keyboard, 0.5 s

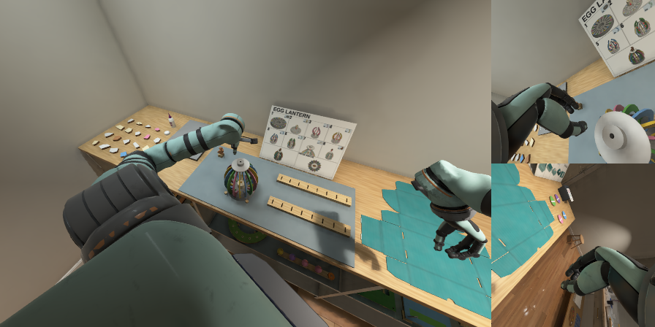R 511 460 115, -13 92 -37, 87 -7 -48, 9, tips 13 28 105, 17 50 105, 4 50 105. L -47 477 506, -3 100 0, 8 0 -100, 26, tips 13 -21 104, 17 -58 105, 4 -60 105. Base. Head 44 48. Camera 717, 0 75 67, 100 0 0

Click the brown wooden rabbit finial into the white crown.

L> a58 f54 w110 e16 j5 z2
